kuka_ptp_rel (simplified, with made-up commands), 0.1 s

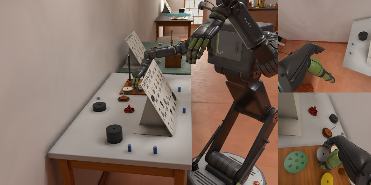R joints -35 52 33 109 66 -56 -12, 343 -483 44, 0 0 -100, 99 13 0, 50, tips 15 14 124, 24 79 125, 6 81 125, -10 41 57, -21 41 51. L joints 87 30 -36 89 51 -115 33, 549 214 436, 0 0 -100, -100 0 0, 96, tips 15 12 123, 21 -106 124, 4 -106 125, -13 -107 122, -28 -104 102. Torso joints 423. Base. Camera 1270 868 708, -52 -76 -40, -82 57 -3

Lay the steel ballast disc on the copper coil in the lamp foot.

R: PTP_REL {A1 0.81, A2 1.62, A3 0.50, A4 0.30, A5 1.21, A6 -1.43, A7 0.54}
R: GRIP(34.7)
R: SET_thumb({thumb_x 0.0, thumb_y 4.0, thumb_z -1.0})
R: SET_index({index_x 0.0, index_y -1.9, index_z -0.5})
R: SET_middle({middle_x 0.0, middle_y -2.0, middle_z -0.7})
R: SET_ring({ring_x 0.1, ring_y 1.5, ring_z 0.4})
